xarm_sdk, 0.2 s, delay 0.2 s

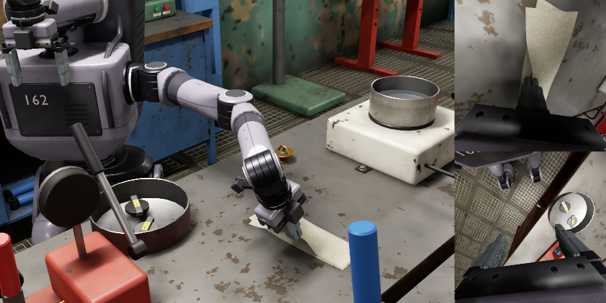R 335 66 325, 0 0 -100, 0 100 0, 94. L 465 599 29, -31 29 -90, -67 61 43, 2. Camera 1384 554 713, -88 -8 -47, -7 100 -4
right.set_servo_cartesian([334.6, 65.6, 325.5, 179.9, 0.0, -180.0])
right.set_gripper_position(850)
left.set_servo_cartesian([465.1, 599.3, 28.8, 154.6, 0.2, -132.6])
left.set_gripper_position(17)

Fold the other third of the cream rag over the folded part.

right.set_servo_cartesian([334.6, 65.9, 325.4, 179.9, 0.0, -180.0])
left.set_servo_cartesian([460.9, 603.4, 30.2, 155.2, -0.5, -134.4])
left.set_gripper_position(0)
